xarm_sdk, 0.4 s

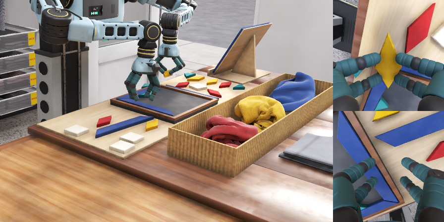R 443 -141 81, 0 -11 -99, -41 -90 10, 40, tips 19 -28 131, 19 28 131, -19 28 131, -19 -28 131. L 308 195 62, 0 0 -100, 94 35 0, 18, tips 19 17 109, 19 -18 109, -19 -17 109, -19 17 109. Base. Camera 1428 -1368 594, -55 77 -34, 80 60 5
right.set_servo_cartesian([443.3, -140.7, 81.5, 174.2, -2.8, -24.3])
right.set_gripper_position(304)
right.move_thumb(18.6, -27.9, 131.4)
right.move_index(18.6, 28.3, 131.4)
right.move_middle(-18.6, 28.4, 131.5)
right.move_ring(-18.6, -27.8, 131.0)
left.set_servo_cartesian([308.1, 195.1, 62.0, -179.9, 0.2, 110.3])
left.set_gripper_position(138)
left.move_thumb(18.5, 16.6, 108.9)
left.move_index(18.6, -17.8, 109.0)
left.move_middle(-18.6, -17.3, 109.2)
left.move_ring(-18.6, 16.5, 108.9)
base.move(0.0, 0.0, 0.0)

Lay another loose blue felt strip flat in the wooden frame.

right.set_servo_cartesian([461.9, -231.2, 74.9, 179.6, -2.0, -74.0])
right.set_gripper_position(299)
right.move_thumb(18.6, -27.8, 131.4)
right.move_index(18.6, 28.2, 131.5)
right.move_middle(-18.6, 28.3, 131.5)
right.move_ring(-18.6, -27.9, 131.0)
left.set_servo_cartesian([362.2, 80.5, 63.6, -179.9, 0.4, 143.0])
left.set_gripper_position(27)
left.move_thumb(18.5, 11.9, 106.2)
left.move_index(18.6, -9.9, 104.1)
left.move_middle(-18.6, -9.3, 104.2)
left.move_ring(-18.6, 9.6, 104.2)
base.move(0.1, 0.1, 0.0)
